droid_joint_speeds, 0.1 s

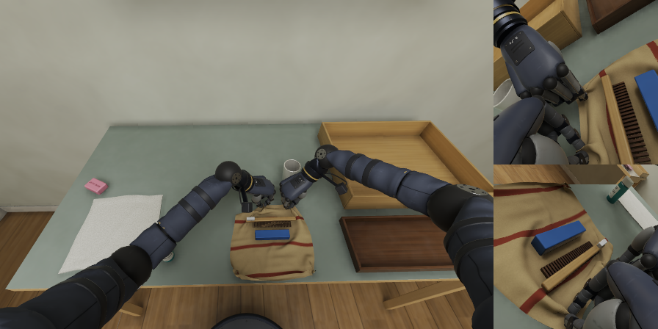R joints 61 34 -86 67 111 -66 -93, 512 -156 15, 0 -1 -100, -40 92 -1, 0, tips 15 42 122, 16 56 124, 6 45 63, -10 43 56, -22 42 50. L joints 32 7 -45 79 -134 65 148, 513 -57 26, 0 -2 -100, -33 95 -2, 0, tips 16 -40 123, 18 -54 124, 7 -45 63, -10 -43 56, -22 -42 51. Torso joints 804. Base. Head 0 49. Camera 129 0 673, 66 0 -75, 0 -100 0

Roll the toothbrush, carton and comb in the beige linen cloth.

[0.06, 0.08, 0.02, 0.18, -0.02, -0.03, 0.13, 1.00, 0.000, 0.000, 0.000, 0.000, 0.000, 0.000, 0.000, 0.000, 0.000, 0.000, 0.000, 0.000, 0.000, 0.000, 0.000, 0.00, 0.01, 0.00, 0.09, -0.01, 0.06, 0.06, 1.00, 0.000, 0.000, 0.000, 0.000, 0.000, 0.000, 0.000, 0.000, 0.000, 0.000, 0.000, 0.000, 0.000, 0.000, 0.000, 0.000, 0.000, 0.000, 0.00, 0.00, 0.00]
